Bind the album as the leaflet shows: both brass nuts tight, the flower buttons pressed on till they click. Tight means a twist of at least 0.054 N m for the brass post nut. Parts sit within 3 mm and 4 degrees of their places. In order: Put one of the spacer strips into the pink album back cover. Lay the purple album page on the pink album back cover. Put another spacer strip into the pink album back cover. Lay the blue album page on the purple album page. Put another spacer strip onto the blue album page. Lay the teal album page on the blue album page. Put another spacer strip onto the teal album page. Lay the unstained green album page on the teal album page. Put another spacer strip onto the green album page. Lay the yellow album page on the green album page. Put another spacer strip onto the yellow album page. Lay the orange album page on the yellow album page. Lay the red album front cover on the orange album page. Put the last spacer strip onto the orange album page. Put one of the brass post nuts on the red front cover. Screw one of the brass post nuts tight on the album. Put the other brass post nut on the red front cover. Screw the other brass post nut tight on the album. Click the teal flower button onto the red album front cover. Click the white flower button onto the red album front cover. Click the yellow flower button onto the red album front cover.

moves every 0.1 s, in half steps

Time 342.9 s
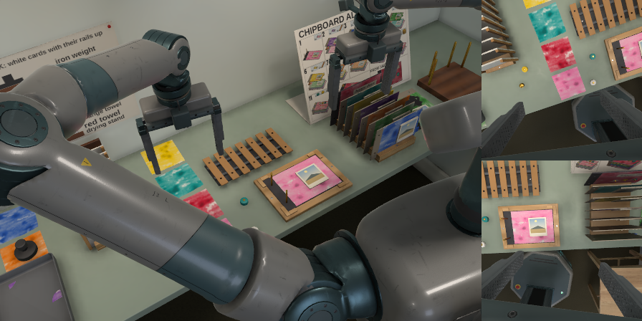C547 R557671457500600500594500533128e640618464 L459672413500600500594500533128e429582336

R502498499 L502498499
hold
L498498501503500501500
L492500502504500500500
L485500505507502501500e493506490
L476502509512502501500e492506484
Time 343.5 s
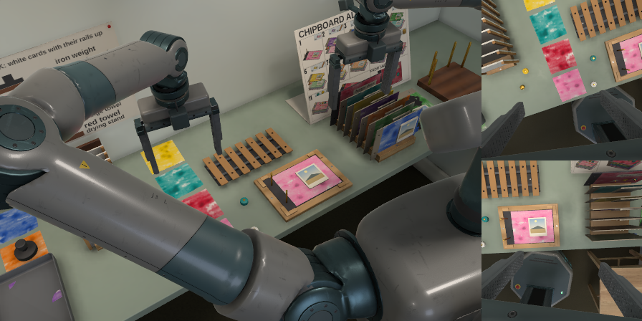C547 R557671457500600500594500533128e640618464 L458672414500600501594499533128e428583335

L467500515516504501500e492508477
L459502517519504502500e487512471
L452502520521506503500e484516465
L444502521524508504500e482520460
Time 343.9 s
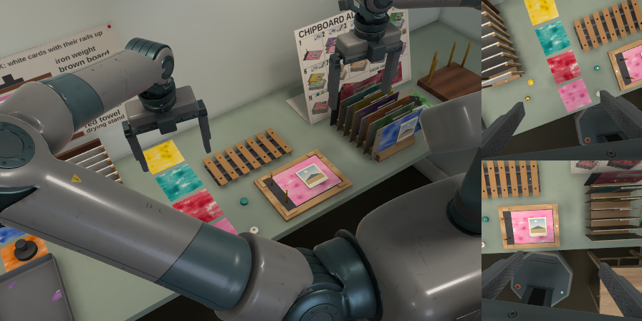C547 R557671457500600500594500533128e640618464 L452672416499599511595497531128e426585329

L438502524528508505500e481524454
L434502524531510506500e478530448
L430502525535512508500e477534445
L426502525535514510500e476542443
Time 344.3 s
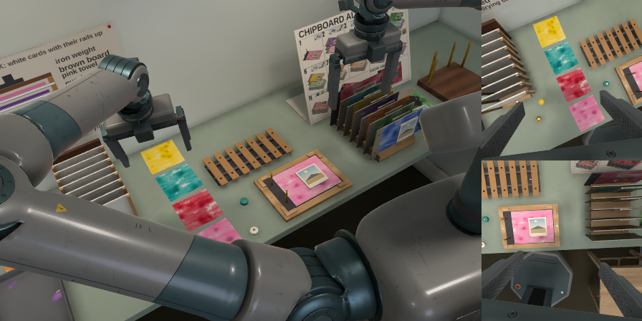C547 R557671457500600500594500533128e640618464 L439673421498595530597495524128e422590320

L424504526536516512500e475546441
L424506526540518515500e475554441
L428506526541520517500e474560439
L435506526543522518500e474568439
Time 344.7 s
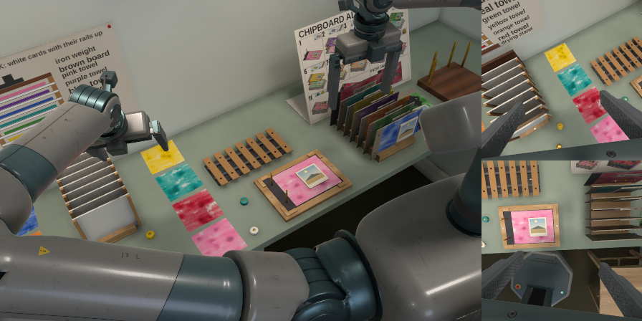C547 R557671457500600500594500533128e640618464 L425675426496586552599498512128e418600308

L444508526544526519500e474576444
L454510525546528523500e475584450
L469510528547530527500e475592456
R504500498 L485510529548534528500e476602463
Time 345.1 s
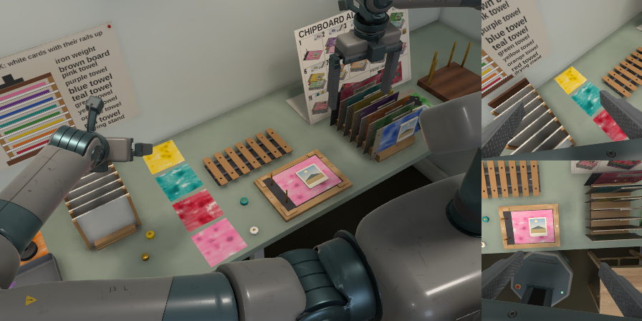C547 R557671457500600500594500533128e640618464 L417677430496571571600507498128e413614298

L500508533549538535500e477608469
L512502536550542543500e478612477
L521490536552544555500e482612484
L526478537553544568500e485606496
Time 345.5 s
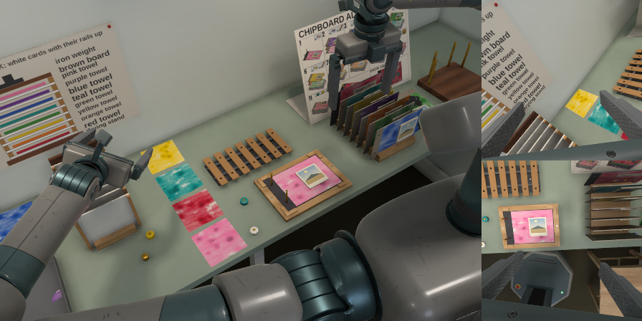C547 R557672457500600500594500533128e640618464 L417678437504543590590538478128e410632293

L529468535552544580500e487596501
L535462532549542588500
L543462531550540594500
L555464530551538597500
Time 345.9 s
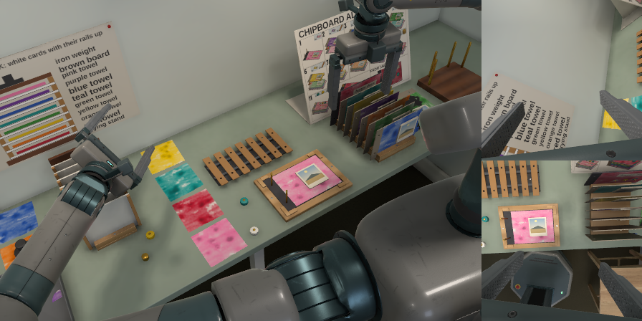C547 R557672457500600500594500533128e640618464 L422672444514518597552583477128e408646294

L572468527554538598500
L586472524554538594500e492576541
L599476523554540583500e493568556
L607478521551540567500e493560567
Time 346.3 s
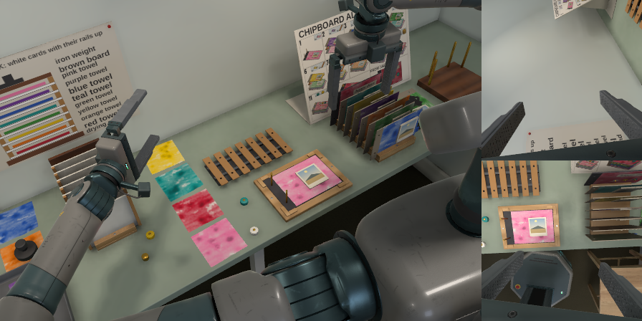C547 R557671457500600500594499533128e640618464 L433668448529501596500600499128e406660300

L613480521546542552500
L615484520538544540500
L618492516531546534500
L620500513526548532500e499534593
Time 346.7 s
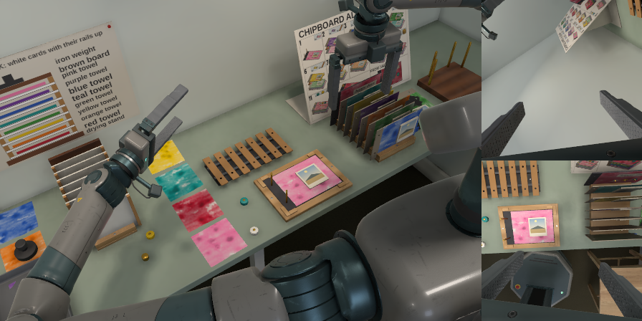C547 R557672457500600500594499533128e640618464 L455665453557489581472590532128e406669313

L622510508522548534500e500522597
L621520504519550537500e502510600
L617530501517550541500e505504601
L609540498514548544500e507496602
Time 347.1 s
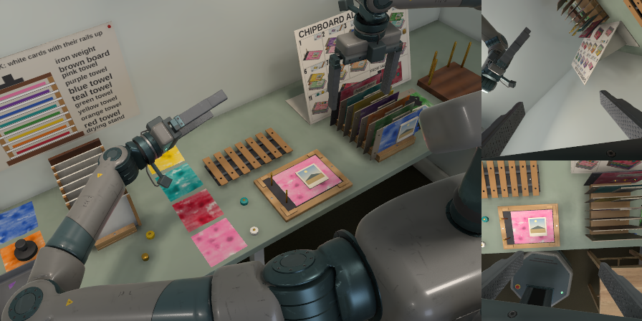C547 R557672457500600500594499533128e640618464 L476668454580495560466578553128e406672330

L599548496511546548500e510484603
L588556495510546550500e513474604
L573560495507544554500
L557564496504540556500
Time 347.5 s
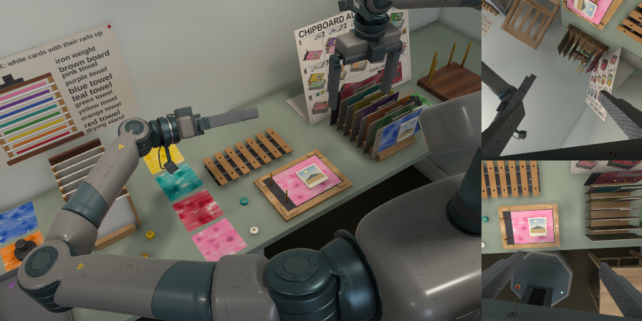C547 R557672457500600500594499533128e640618464 L492678454592517536462563568128e408668348

L540564497502538556500
L524562500500534557500e522448587
L510560502501532559500e524444581
L494554505501528559500e525438574
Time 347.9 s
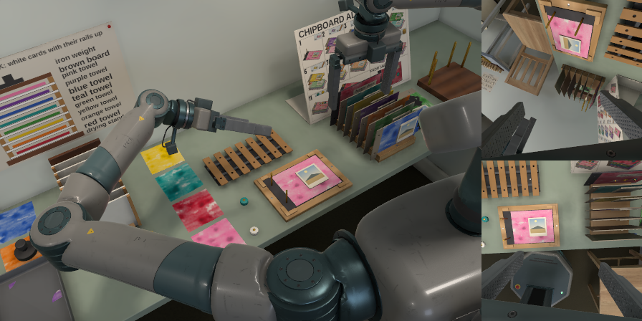C547 R557672457500600500594499533128e640618464 L497689454586548516459548577128e411660362

Re498500501 L479548507499524560500e529438573
Re498502501 L467540511498522558500e531436567
L458532515498518558500e531438563
L450522516497514556500e532434556
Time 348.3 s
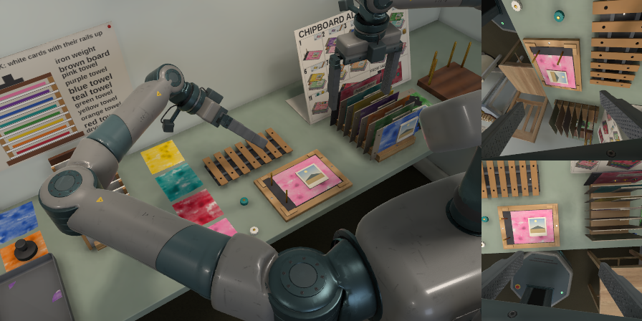C547 R557672457500600500594499533128e640617464 L492697456566575505456534583128e416649373

L444512517498512554500
L439504517499510551500
L440492519500508548500
L439488517499504547500
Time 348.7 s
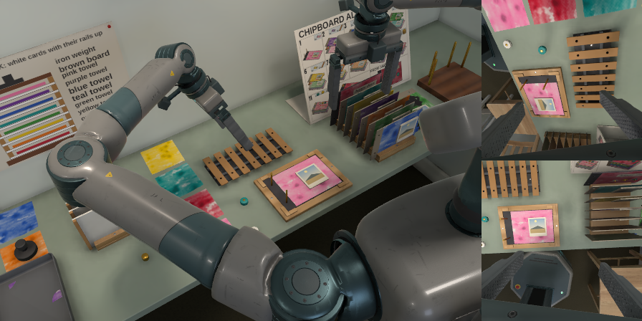C547 R557672457500600500594500533128e640618464 L481699459540591501453520586128e420639380

L443484515500502544500
L445480514499502540500
L451478514501502535500
L455476512501500530500e523462522
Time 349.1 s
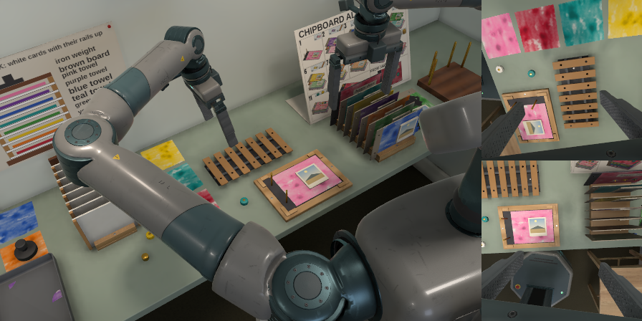C547 R557672457500600500594500533128e640618464 L472696462520598500450510586128e425631384

L461478511501500526500e521464517
R501498497 L468478508499500522500
L476482505499500518500
L484486503500500513500
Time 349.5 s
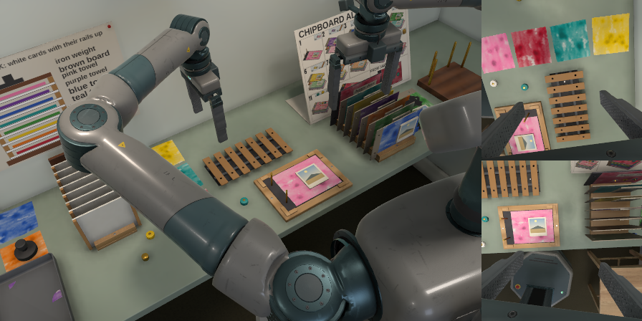C547 R557672457500600500594500533128e640617464 L465693464503600500450502586128e428625386

L489490501
L496494500
hold
hold
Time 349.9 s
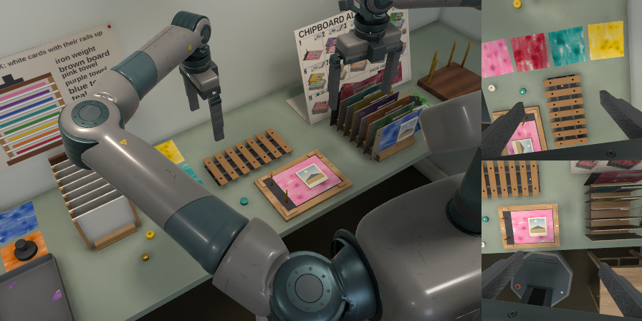C547 R557672457500600500594500533128e640617464 L463692464500600500450500586128e428624387

hold
hold
hold
L503496497
L505496496
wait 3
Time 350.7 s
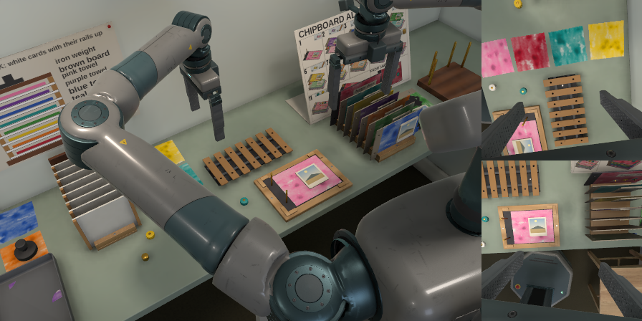C547 R557672457500600500594500533128e640617464 L464691464500600500450500586128e428624387

R515510524500524500460 L501532497
R532524551500550500460 L499568498
R548538577500576500460 L499608498500498500500
R554542590500586500460 L500628500
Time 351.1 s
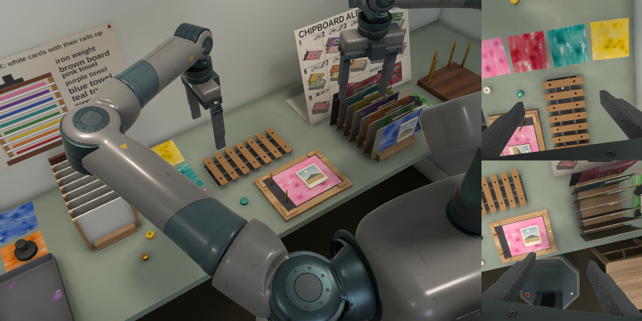C547 R560674462500600500599500516088e645620464 L464699464500600500449500586128e427629387

R558544592500592500460 L500640500
R559544594502594499466e546524494 L501640497503500501500e499570516
R559546594502594499500e541522494 L501626497e502562514
R557546595503594501500e535522495 L501602497
